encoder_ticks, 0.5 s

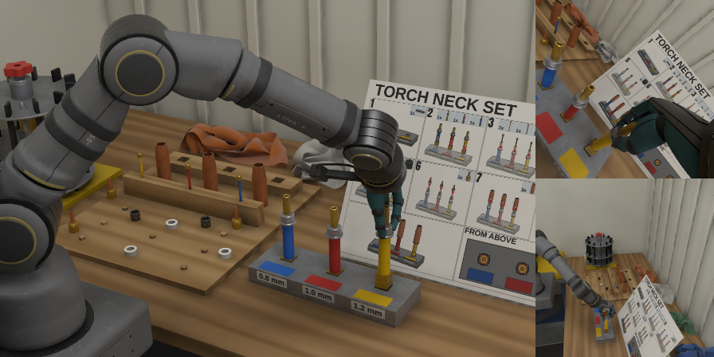R joints 55 34 6 88 42 44 -85, 449 -328 133, 0 0 -100, 99 12 0, 14, tips 11 28 105, 19 55 107, 3 53 105. Torso joints 561. Base. Camera -610 -789 792, 76 47 -45, 51 -86 -5
2676,2437,2111,3055,2522,2552,1081,14,11,28,105,19,55,107,3,53,105,561,0,0,2048

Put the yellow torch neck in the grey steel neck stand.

2687,2450,2118,3067,2534,2533,1054,0,12,41,101,18,49,105,3,48,103,561,0,0,2048
